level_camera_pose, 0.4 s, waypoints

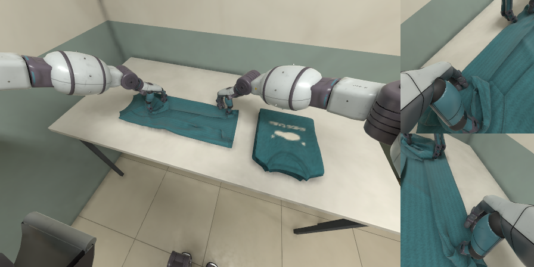R 139 616 637, 4 100 -6, -52 7 85, 36, tips 22 29 153, 30 86 155, 5 85 154. L -254 614 672, -3 100 -4, -58 -5 -81, 85, tips 21 -6 153, 30 -111 155, 5 -111 154. Base. Head 17 53. Camera 1441, 0 80 60, 100 0 0
R535654409504600494448507585036t500500500i500500500m500500500 L437653418497600496442495419085t500500500i500500500m500500500 B500500500 E500500

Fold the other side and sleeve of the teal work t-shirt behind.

R535654408503600495448506585051t500491500i500510500m500506500 L436653417497600496442495419098t500509500i500493500m500494500
